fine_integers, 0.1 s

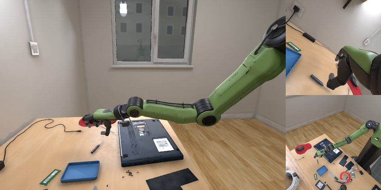R 679 -385 839, 41 -21 -89, 87 -21 45, 31, tips 16 16 107, 16 78 108, 6 44 74, -10 40 66. Camera 543 244 1181, -11 -96 -27, -99 12 1
67906,-38521,83920,21427,16351,2752,3062,1600,1551,10702,1592,7842,10758,646,4384,7449,-1007,4021,6614

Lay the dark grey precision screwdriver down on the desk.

66535,-36848,85874,19788,16479,3856,3044,1529,1532,10695,1590,7808,10753,567,4384,7422,-1005,4022,6624
